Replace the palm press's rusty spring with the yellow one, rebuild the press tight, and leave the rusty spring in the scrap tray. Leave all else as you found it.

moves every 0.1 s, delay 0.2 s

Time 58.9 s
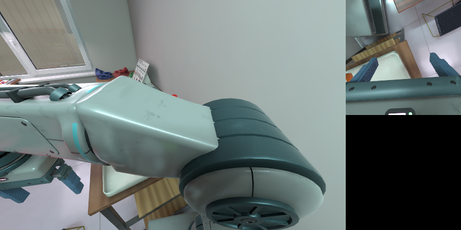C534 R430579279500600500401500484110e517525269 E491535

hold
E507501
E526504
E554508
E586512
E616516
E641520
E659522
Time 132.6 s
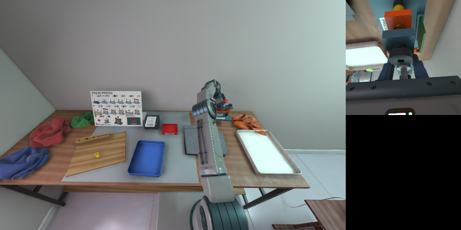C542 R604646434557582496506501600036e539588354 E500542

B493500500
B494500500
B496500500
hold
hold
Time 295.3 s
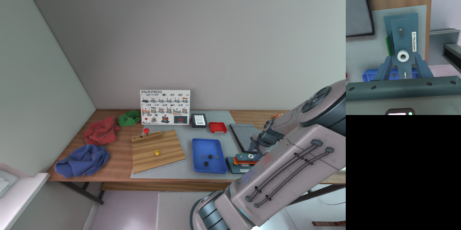C541 R616654335500600500499500400048e577532287 E500542

R499513500
R499513500
R500512500
R500509500
R500506500
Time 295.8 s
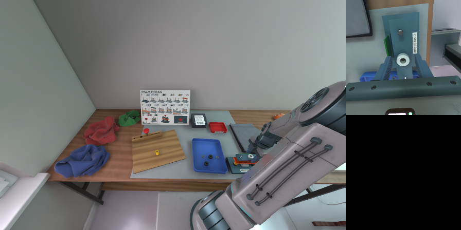C541 R615659335500600500499500400048e580534289 E500542

hold
R500501500
hold
hold
R500500500500500500460
R500500500500500500460
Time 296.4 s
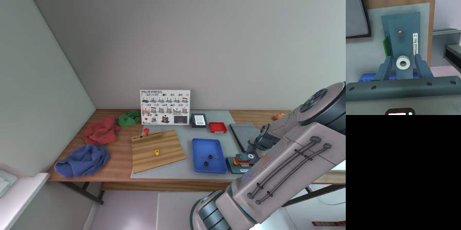C541 R615662335500600500499500400048e582535290 E500542

R500500500500500500464
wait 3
R499499500
R499497500
R499495500
R500494500
R500494500
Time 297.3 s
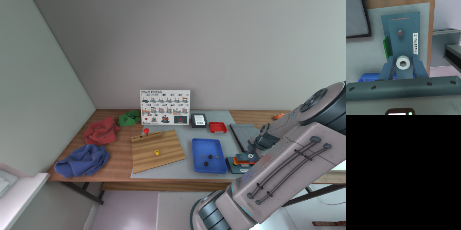C541 R615661335500600500499500400036e581535290 E500542

R500495500
R500496500
R500497500
hold
hold
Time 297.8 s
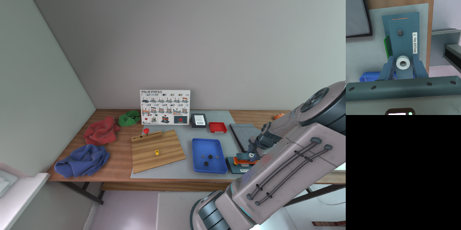C541 R615659335500600500499500400036e580534289 E500542

hold
R500498500
R500496500
R500493500
R500492500
R500491500
R500492500
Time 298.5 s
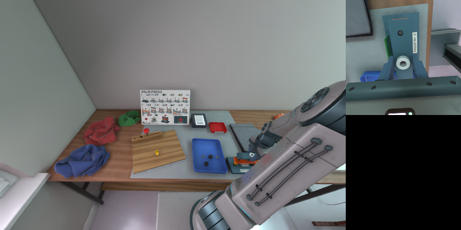C541 R615657335500600500499500400036e579533289 E500542

R500494500
R500496500
R500497500
hold
hold
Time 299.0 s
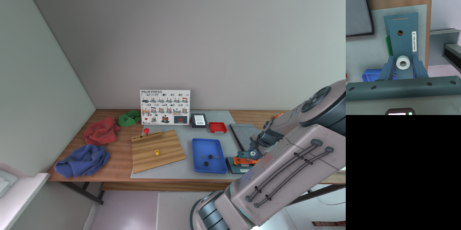C541 R615654335500600500499500400036e577532287 E500542

hold
R498492506
R494486513
R481487520
R467495522
R458499524
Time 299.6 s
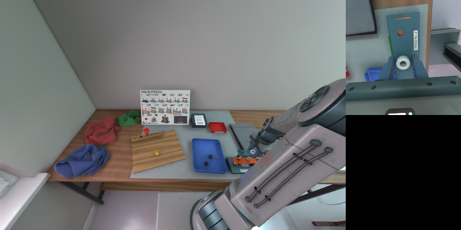C541 R614651338500600500499500400036e576531287 E500542

R456500524
R457500525
R458500525
R457500525
R458499525
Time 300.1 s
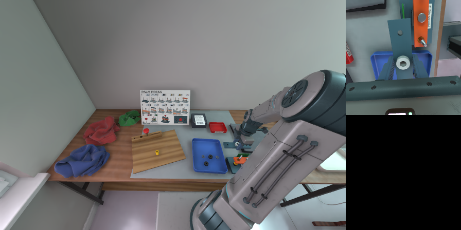C541 R595650349500600500499500400036e569530292 E500542

R459500525
R460501525
R463506523
R468511520
R477521515
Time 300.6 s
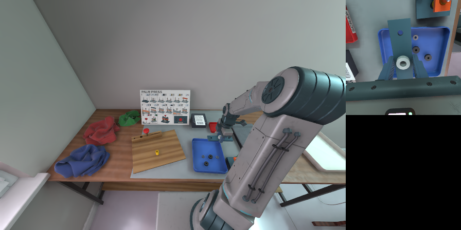C541 R574650362500600500499500400036e563531299 E500542

R485531509
R492540503
R497545500
R500548500
R502547500
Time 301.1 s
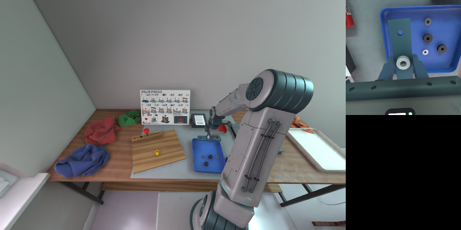C541 R563663368500600500499500400036e563537312 E500542

R501537500
R500524500
R500511500
hold
hold
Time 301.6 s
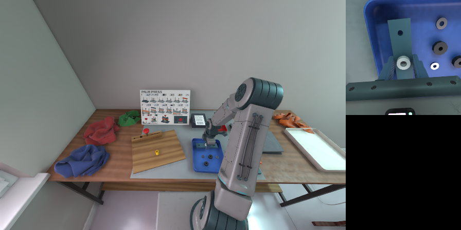C541 R563684368500600500499500400036e565548325 E500542

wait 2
R500500500
R500501500
R500502500
R500503500
R499503500
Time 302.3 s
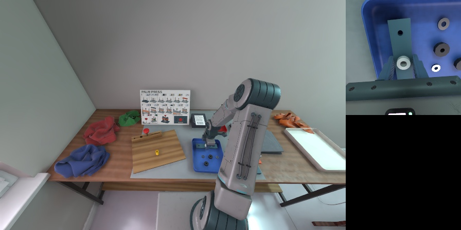C541 R563685369500600500499500400036e565549326 E500542

R499503500
R500503500
hold
hold
hold
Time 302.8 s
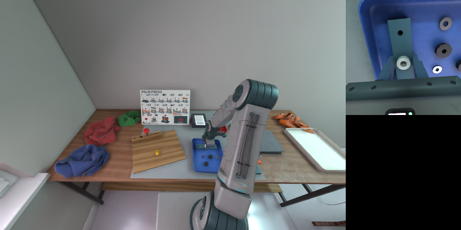C541 R563687368500600500499500400036e565550327 E500542

R500500500500500500514
R500500500500500500512
hold
hold
hold
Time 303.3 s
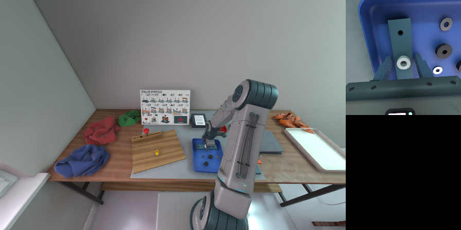C541 R563687369500600500499500400048e565550328 E500542

hold
R500489500500500500497
R500476500500500500507
R500462499
R500454499
R500449500
R501449499
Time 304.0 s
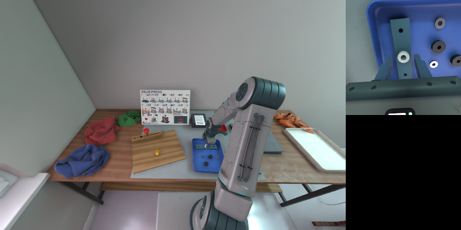C541 R563679368500600500499500400045e565545322 E500542

R504454497
R509460494
R518471489
R527482483
R535493477
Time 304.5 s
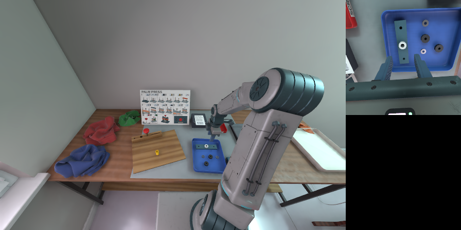C541 R565654367500600500499500400045e562533305 E500542

R539498474
R541500473
R543500474
R543501474
R543501473
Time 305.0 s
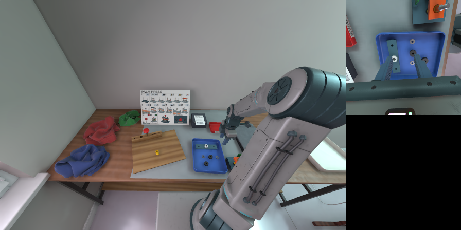C541 R582650356500600500499500400045e565530295 E500542

R543500472
R542500472
R540503473
R536508476
R526521483
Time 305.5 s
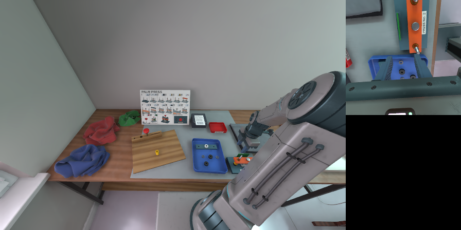C541 R604650343499600500499500400045e571530288 E500542

R515532491
R505533497
R501524499
R499512499
hold
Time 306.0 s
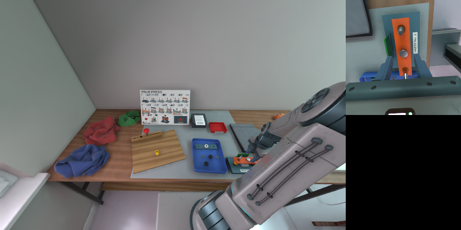C541 R615661335499600500499500400045e581535290 E500542

hold
hold
R500503500
R500506500
R500510500
R500512501
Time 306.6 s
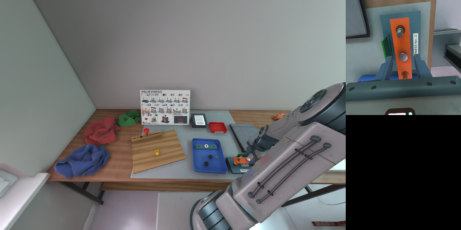C541 R615664335500600500499500400045e583536292 E500542

R500514501
R500513501
R500513501
R499513500
R500510501
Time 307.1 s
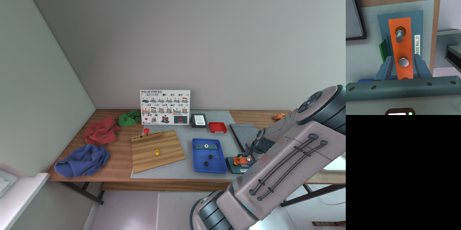C541 R615670335500600500499500400045e586539295 E500542

R500506501
R500503501
hold
hold
hold
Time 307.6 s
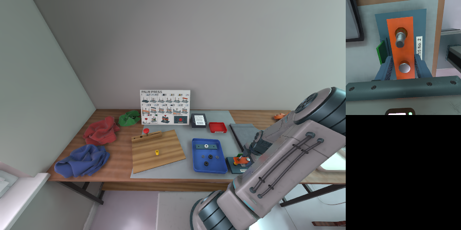C541 R615675336500600500499500400045e589541297 E500542

R500500500500500500460
R500500500500500500460
R500500500500500500463
hold
hold
hold
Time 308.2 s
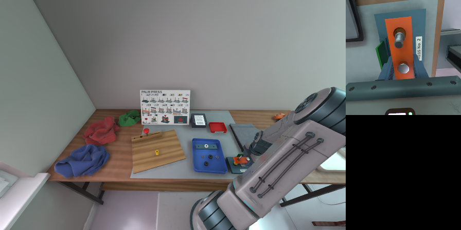C541 R615675335500600500499500400036e589541297 E500542

R500498501
R500497500
R500496501
R500495501
R500494501
R500494501
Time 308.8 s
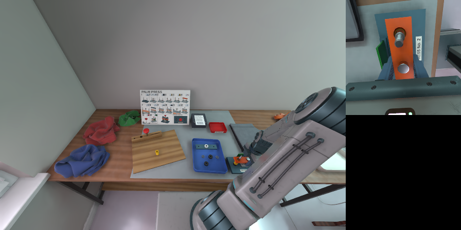C541 R615674335500600500499500400036e588541297 E500542

R500495501
R500495501
R500494500
R500494500
R500496499
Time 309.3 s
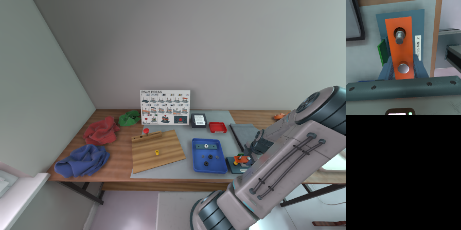C541 R615672335500600500499500400036e587540296 E500542

hold
R500498500
hold
hold
hold
